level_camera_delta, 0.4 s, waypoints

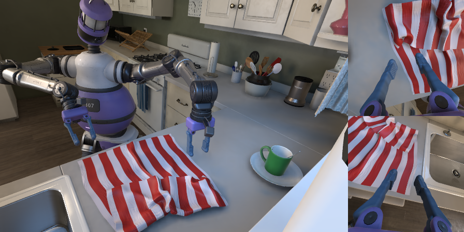R -302 447 586, 50 62 -61, -77 0 -63, 42. L 113 424 531, 4 100 -8, -90 0 -43, 45. Camera 1471, 3 49 87, 100 -7 0

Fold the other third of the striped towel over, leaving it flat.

R500500500 L526548478473504488500
